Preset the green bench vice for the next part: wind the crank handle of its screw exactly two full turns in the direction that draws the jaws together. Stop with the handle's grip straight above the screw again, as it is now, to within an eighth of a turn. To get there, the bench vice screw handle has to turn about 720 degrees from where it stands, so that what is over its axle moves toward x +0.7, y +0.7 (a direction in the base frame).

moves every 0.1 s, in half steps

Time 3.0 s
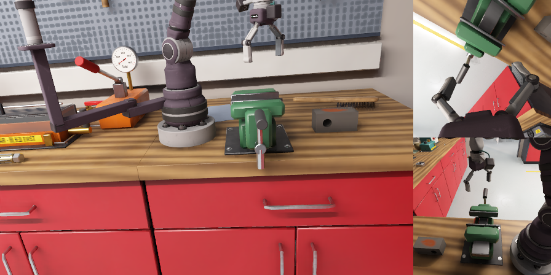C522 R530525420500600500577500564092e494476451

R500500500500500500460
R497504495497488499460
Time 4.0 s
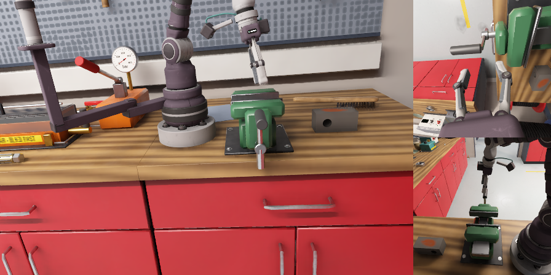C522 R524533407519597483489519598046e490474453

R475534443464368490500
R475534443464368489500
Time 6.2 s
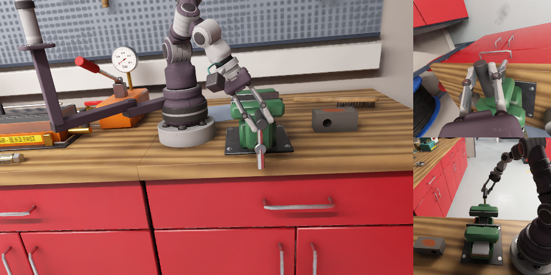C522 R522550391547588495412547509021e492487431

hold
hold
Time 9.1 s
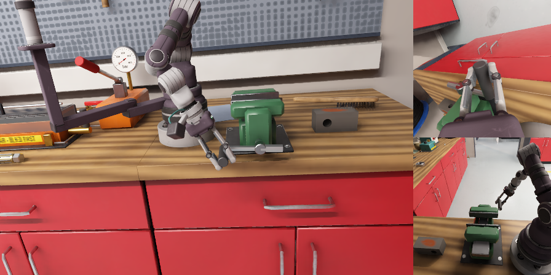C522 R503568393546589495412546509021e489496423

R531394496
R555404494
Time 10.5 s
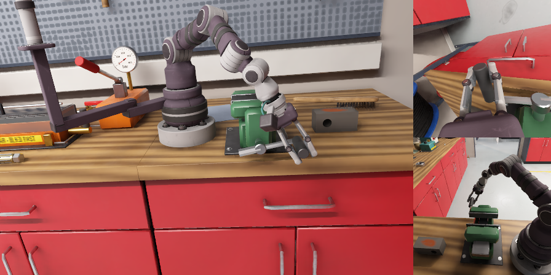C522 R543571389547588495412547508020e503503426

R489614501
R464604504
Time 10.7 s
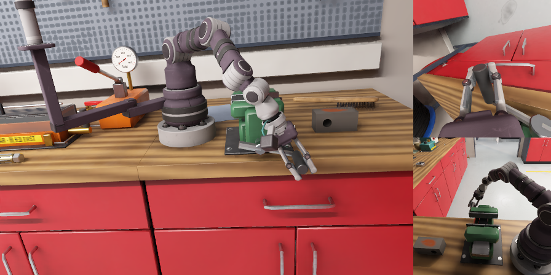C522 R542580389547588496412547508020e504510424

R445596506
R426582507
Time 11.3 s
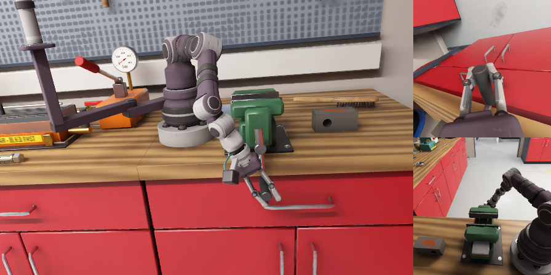C522 R525594391547588495412547508020e499517420

R398468509
R407442509
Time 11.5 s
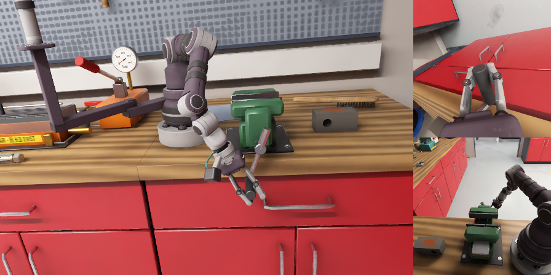C522 R515591392546588495412547508020e496514420

R417422506
R430404507
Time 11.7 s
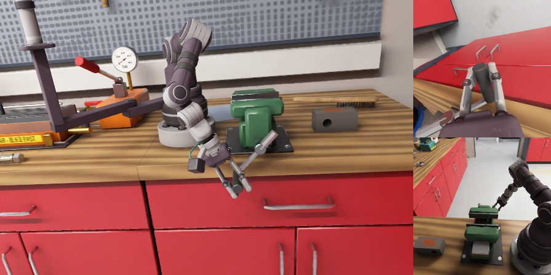C522 R510587392546589495412546508020e494510419

R444390504
R468384502
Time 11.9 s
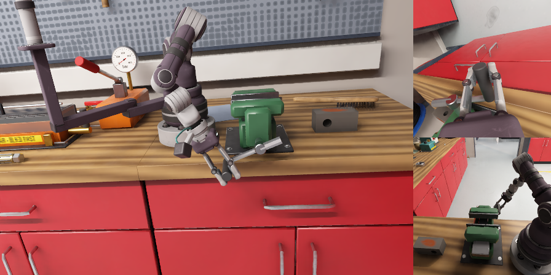C522 R504577393546589495412546509021e492504420

R487382502
R511386499
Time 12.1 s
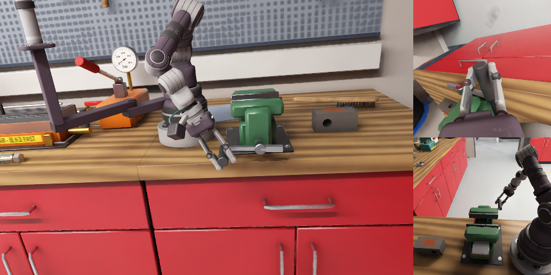C522 R503568393546589495412546509021e491498423

R530392497
R553402495
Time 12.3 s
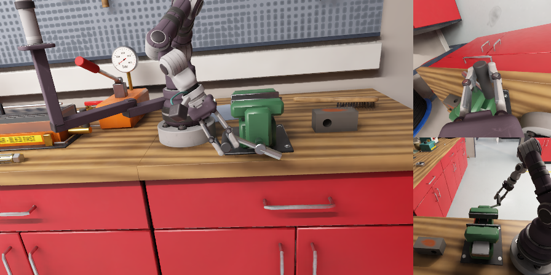C522 R505560393546589496412546509020e491492426

R572416492
R591436490
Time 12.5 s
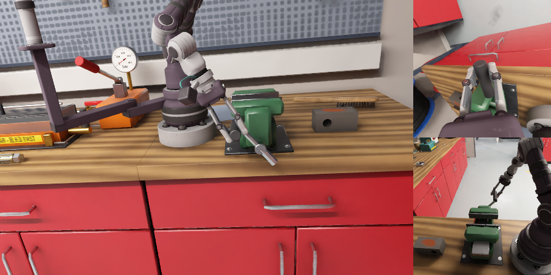C522 R511553392545589496411545508021e492489429

R597458489
R576478493
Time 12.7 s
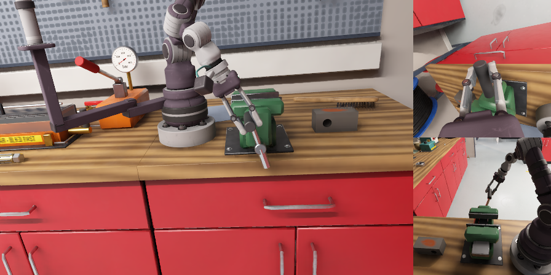C522 R516551392545589496411545509021e494488431

R548490495
R523496498
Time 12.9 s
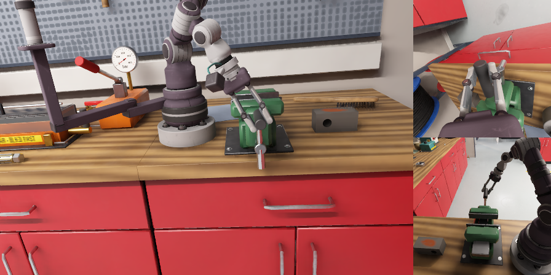C522 R521550391546589496412546509020e495488431

hold
hold
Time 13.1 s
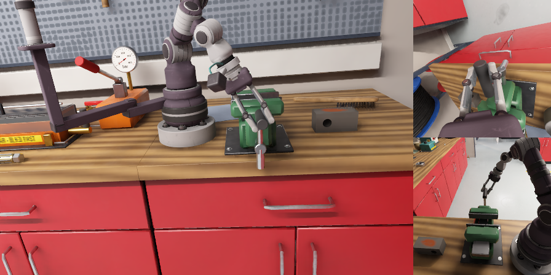C522 R522550391546589495412546509021e495489431

hold
R502498499499500498539
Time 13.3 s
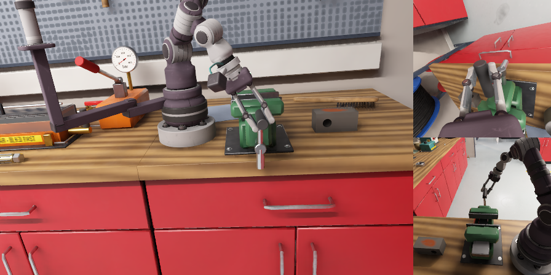C522 R522550391546589495412546509020e495489431

R500500500
hold
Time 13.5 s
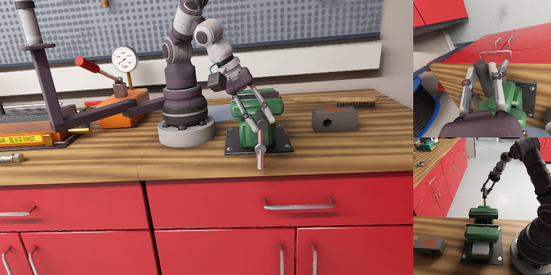C522 R522550391546588495412547508024e495489431

hold
hold
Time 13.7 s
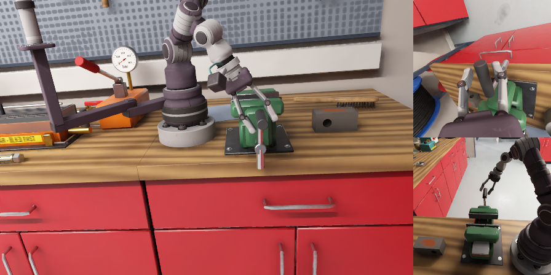C522 R522550391547588495412547508039e495488431

R497498499
R489482501
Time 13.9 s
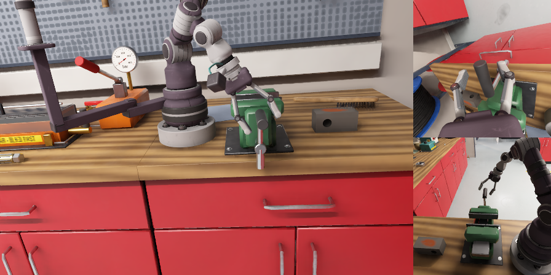C522 R522550391547588495412547508052e495488431

R480462501
R465436497
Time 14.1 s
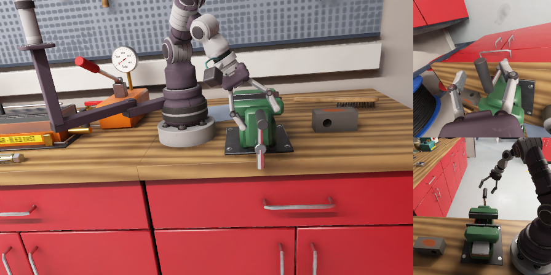C522 R520546391547588495412547508060e494487431

R454416491
R451412490e438482501
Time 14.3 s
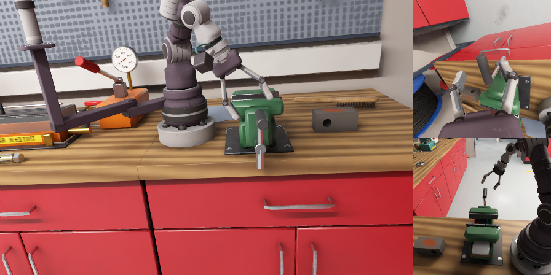C522 R517539390547588495412547509060e491486432

R456422492e439488498
R471448494
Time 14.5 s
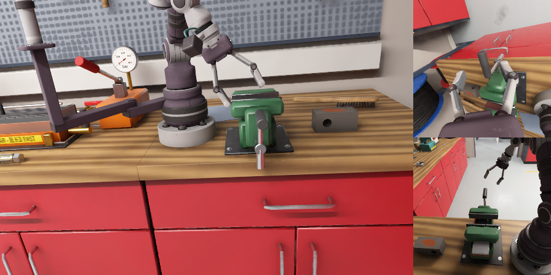C522 R513533390547588495412547509060e486484432

R483472497
hold
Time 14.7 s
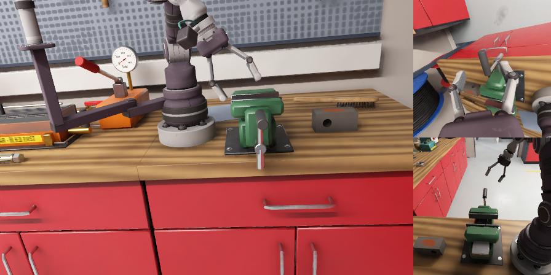C522 R512531390547588495412547508060e483484432

R497496499
hold
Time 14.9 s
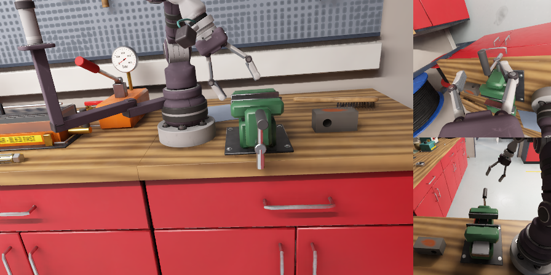C522 R512531390547588495412547509060e483484432

hold
hold
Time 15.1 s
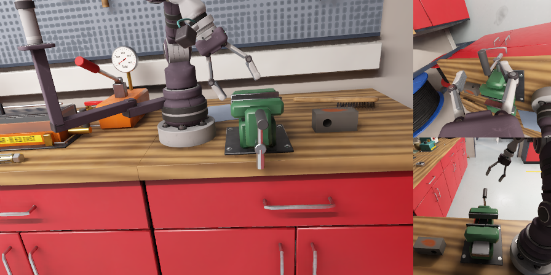C522 R512531390547588495412547509060e483484432

hold
hold
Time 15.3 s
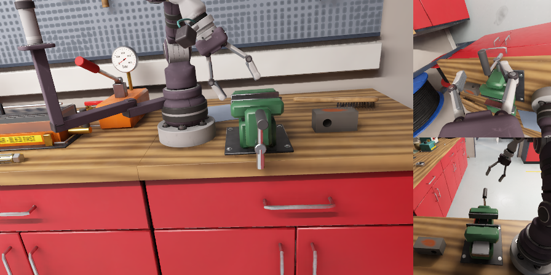C522 R512531390547588495412547508060e483484432

hold
hold
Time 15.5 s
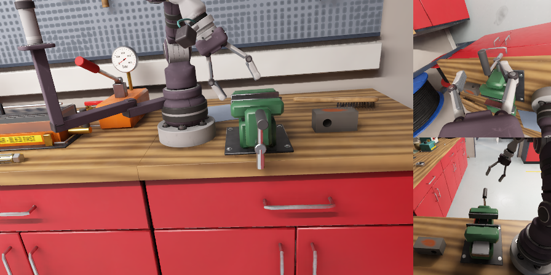C522 R512531390547588495412547508060e483484432

hold
hold
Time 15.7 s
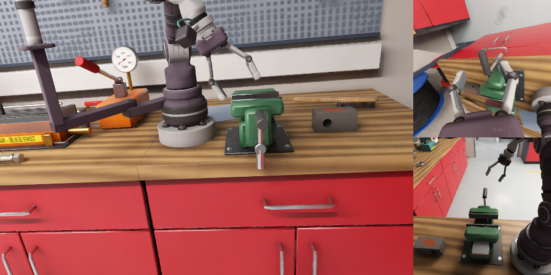C522 R512531390547588495412547508060e483484432

done
